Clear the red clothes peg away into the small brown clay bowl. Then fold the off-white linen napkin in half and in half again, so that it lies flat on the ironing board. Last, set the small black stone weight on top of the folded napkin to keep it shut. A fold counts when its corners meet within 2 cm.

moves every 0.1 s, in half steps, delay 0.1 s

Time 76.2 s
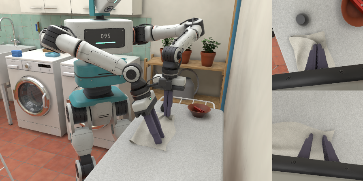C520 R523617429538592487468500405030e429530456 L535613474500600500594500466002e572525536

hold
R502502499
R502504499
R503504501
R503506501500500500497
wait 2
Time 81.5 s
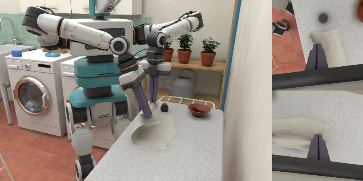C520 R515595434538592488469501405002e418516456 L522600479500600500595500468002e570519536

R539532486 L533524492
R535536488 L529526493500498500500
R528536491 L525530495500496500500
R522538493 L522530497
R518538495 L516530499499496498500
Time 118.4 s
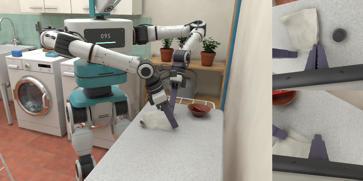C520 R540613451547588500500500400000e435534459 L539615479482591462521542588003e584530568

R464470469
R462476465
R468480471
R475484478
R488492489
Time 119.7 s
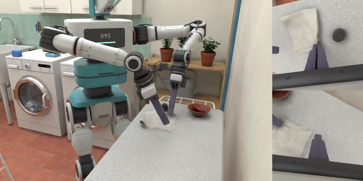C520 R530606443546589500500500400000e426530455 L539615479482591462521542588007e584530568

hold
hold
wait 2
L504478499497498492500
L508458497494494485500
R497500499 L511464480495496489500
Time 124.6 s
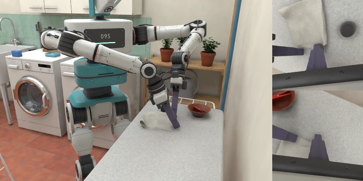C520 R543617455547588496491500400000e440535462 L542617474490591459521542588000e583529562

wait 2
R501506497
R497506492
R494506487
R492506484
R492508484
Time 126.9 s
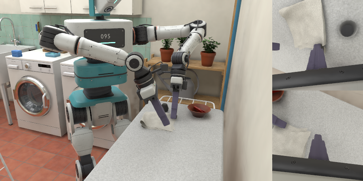C520 R530606441546589495491499400000e427530456 L542617473489591459522543588000e583529563

hold
hold
R518506516
R539510536
R549514547502500499500
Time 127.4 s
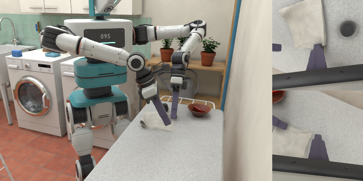C520 R533607444546589495491499400000e428530456 L542617473490591459522542588000e583529563

R548516545
R534522532
R519530521
R508534512
R503534508
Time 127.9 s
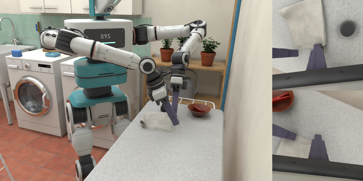C520 R542613453546589496491500400000e438533461 L542617473489591459522543588000e583529563

R502520506
R501506502
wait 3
R502502499
R503504501
hold
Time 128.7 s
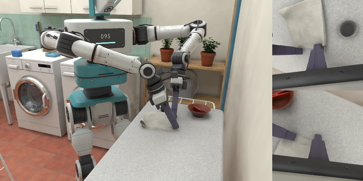C520 R542617454546588496491500400000e439536461 L542617473490591459522543588000e583529563

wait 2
R501504497
R497504492
R495506486
R493506483
R492506481
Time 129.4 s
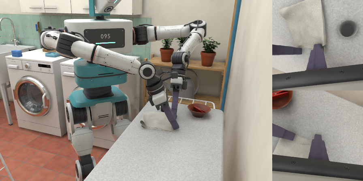C520 R542617452547588496491500400000e438536461 L542617473490590459522543588000e583529563

R492508481
R492508481
R491508480
R490510482 L502506499
R493510486
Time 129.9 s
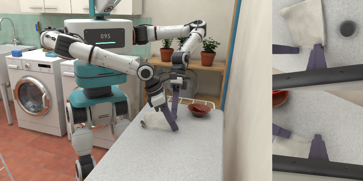C520 R541617450547588497491501400000e437537460 L542617473490590459522543588000e583529563

hold
hold
R500484493
R494466485497502502500
R477458477
R456464472
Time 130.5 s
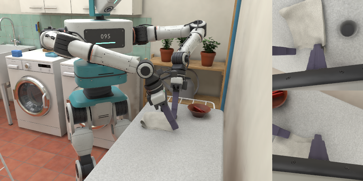C520 R539612447546588495491499400000e434533459 L542617473489590459522543588000e583529563

R455470470
R461480475
R478490486
hold
hold
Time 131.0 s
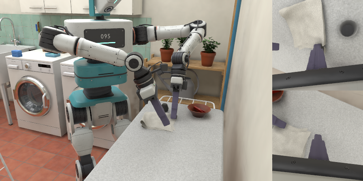C520 R530606441547588495491499400000e426530455 L542617473489591459522543588000e583529563

hold
R500502500
hold
hold
R500502500
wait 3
L502504503
L505504507
L506506508
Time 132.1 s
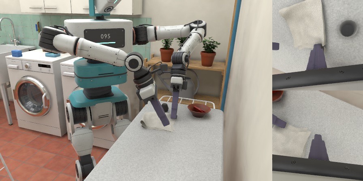C520 R530606441546588495490499400000e426530455 L542617474489591459522543588000e583529563

L507506510
L507506510
L506508508
L505508507
hold
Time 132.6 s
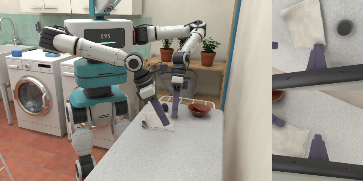C520 R530606441546588495490499400000e426530455 L543617475489590458522543588000e583530565

hold
hold
L505508507
L506508508
L507508510
L508508512
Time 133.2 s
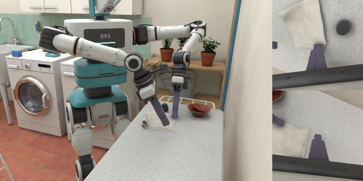C520 R530606441546588495490499400000e426530455 L544617476489590458522543588000e584530566

L507508510
hold
L503508505
hold
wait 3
R487492485 L502488503503498498500
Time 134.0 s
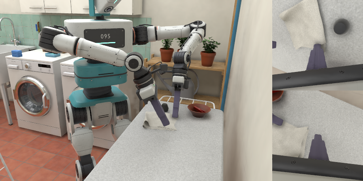C520 R530606441546588495490499400000e426530455 L544617476489590458522543588000e584530567

R475484471 L502468503505498497500
R470482470 L498460497509500496500
R470484474 L494470499517500496500
R471486476 L493480500526500492500
R471486476 L492484498532500490500
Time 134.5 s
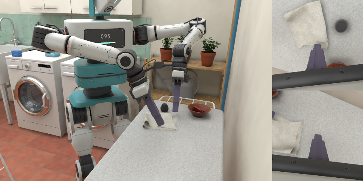C520 R523602434546588495490499400000e420529453 L544610477493594468522533592000e583526564

R469486475 L490486500535500491500
R469488475 L489486502533500492500e462468427
R474490479 L491488501529500493500e464476437
R480490485 L493490500523500494500
R488494493 L496496501512500497500
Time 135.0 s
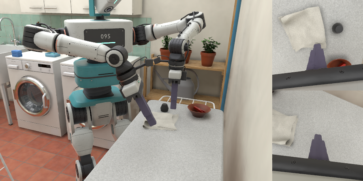C520 R515599427547588495490499400000e412528452 L541605477500600500524500597000e573518542

hold
hold
hold
R503506515 L497500507500514500540
R505508533500498500500 L496498515500530500540
R506510544 L494498523500538500540
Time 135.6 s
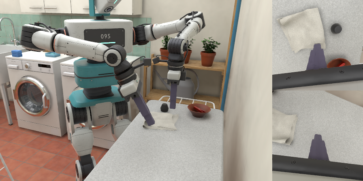C520 R515599430546588495491500400000e412528451 L541605478501600501531499595000e573518542

R505510550500498500500 L494498526500542500540
R506512552 L494498526500544500540
R507512553e507486503 L494498526501546502540e508498519
R506514554501498502500e508486504 L494498526501546502528e508496519
R506512554e509490503 L492498527500544500500
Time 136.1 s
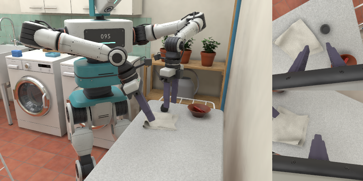C520 R516602444546588496492499400000e413525452 L539605485501600500567499574072e576518548

R506512552502498499500e509492503 L494498526500544500500
R507514549502496499500 L495498525500544500500
R505514543 L494500523501544502500
R501516533 L492502524501544502500
R496524522 L491510530500542500500
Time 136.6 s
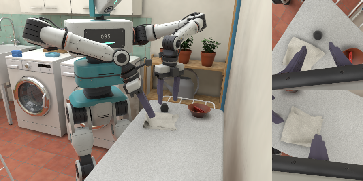C520 R518606456547588497494500400000e415523453 L537604491500600500590500543072e578519552

R493530514 L491514530500538500500
R490532507 L495510521500524500500
R489530502 L498504508
R489526502
R492522503
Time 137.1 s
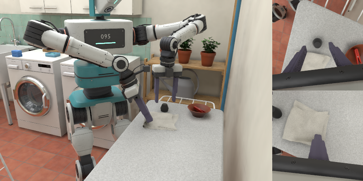C520 R516613460546588497495500400000e415526453 L535606497500600499599500516072e580521556

R496514501
R498502501
R497482499
R497458495
R490446478
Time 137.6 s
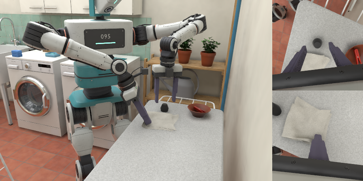C520 R514613460547588497494500400000e413525452 L535606497500600500599500517072e580521556

R482448456 L498500501
R477456434
R474462426
R476472436
R482480452
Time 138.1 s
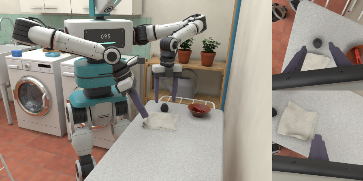C520 R510601447547588498495500400000e405523451 L535606497500600500599500517072e580521555

R492490474
hold
R500500500
hold
hold
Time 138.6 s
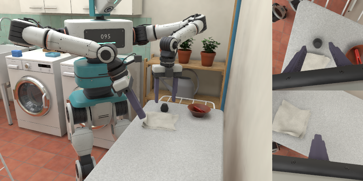C520 R507598440547588498495500400000e403524451 L535606497500600500599500517072e580521555

hold
hold
R502498499
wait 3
R481484496500500500540e482484502 L500508500
R459466494500500500540 L500518500
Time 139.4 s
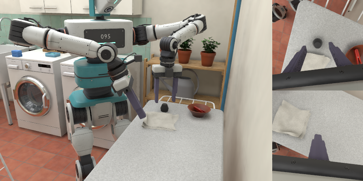C520 R507598440546589498495500400000e401523451 L535607497500600500599500517072e580521555

R448454492500500500540 L501524502
R443448491500500500540 L501526502
R439446488500500500540 L501528502501500502500e497506492
R440448490500500500539 L498528501
R451458492 L500522500
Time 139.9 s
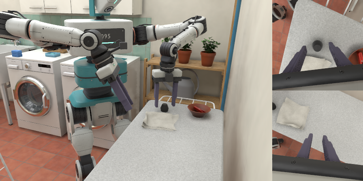C520 R492584437547588497494499400051e385518454 L535614498499600501599500517072e580524554

R464468493501498502500 L501516502
R481482496 L501510502
hold
hold
hold
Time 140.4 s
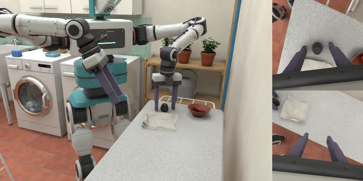C520 R485578436547588497495500400061e380517455 L535617498499600500599501517072e580525553

L500498500500500500460
L500498500500500500460
L500500500500500500460
hold
L500500500500500500460
L500500500500500500481
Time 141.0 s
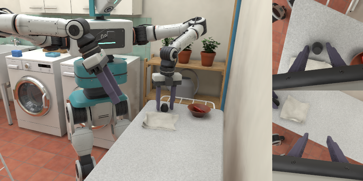C520 R485578436547588497495500400061e381517455 L535617498499600500599501517039e580525553

hold
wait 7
L499476498
L499450496
L496438483
L489438466
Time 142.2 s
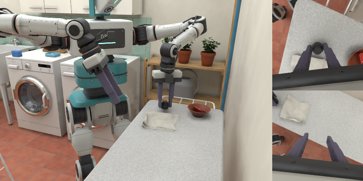C520 R485578436547588497495500400061e381517455 L535610497499600500599501517038e579522554

L482458445e475476452
L478482428e466482436
L476496422
L477502424
L479510430
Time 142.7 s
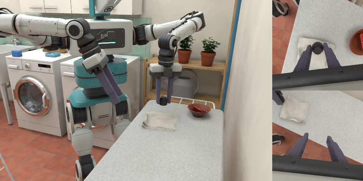C520 R485579436546589497495500400061e381517455 L530602480499600501599500517038e571518538

L481520440
L490534463
L495544486
L499540498
L500530500
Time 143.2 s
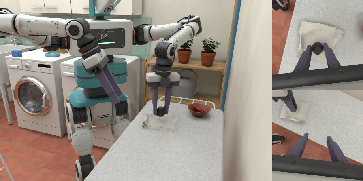C520 R485578436546589497495500400061e381517455 L527609469499600501599500517038e566523530

L500524500e497504495
L500520500
L500512500
hold
hold
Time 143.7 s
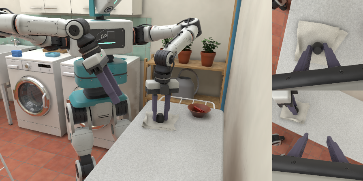C520 R485578436547588497495500400061e381517455 L527616469499600500599501517038e566525529

hold
L501500502500500500526
hold
hold
hold
hold
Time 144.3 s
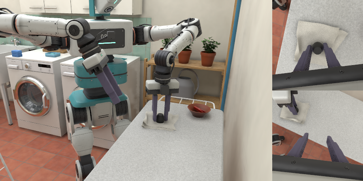C520 R485578436547588497495500400061e381517455 L527616469499600500599501517047e566525529

hold
hold
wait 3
L500488500
L500464500
L501444502
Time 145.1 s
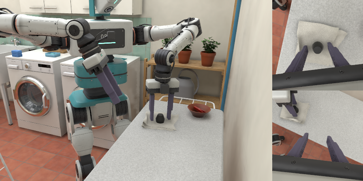C520 R485578436547588497495500400061e381517455 L527612469499600500599501517064e566524530

L503430508
L509430523
L519440545e523468545
R500500500 L525452565e531472559
L530458576e534480571
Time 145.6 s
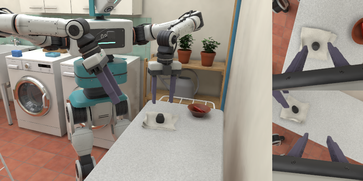C520 R485578436547588498495500400061e381517455 L531595478500600500599500517064e571515541

L531462581e534486578
L533462584
L532462582
L531462581
L528468570
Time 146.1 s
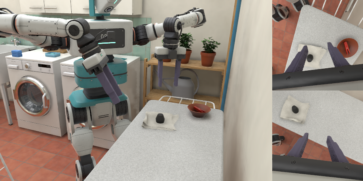C520 R485578436547588498495500400061e381517455 L539584501499600499599501517064e580514565

L522478553
L513486533
hold
hold
hold
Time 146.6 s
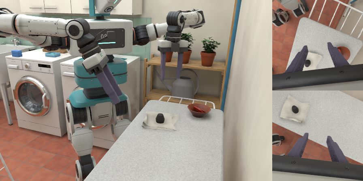C520 R485578436547588497495500400061e381517455 L542581509499600500599501517064e581516573

hold
hold
hold
L500500500
hold
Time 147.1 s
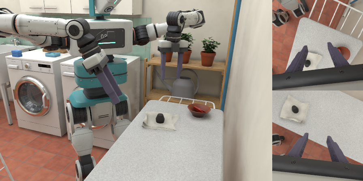C520 R485578436547588497495500400061e381517455 L542581509499600500599501517064e581516573

hold
hold
hold
hold
hold
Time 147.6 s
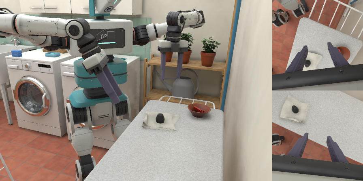C520 R485578436547588497495500400061e381517455 L542581509499600500599501517064e581516573

done
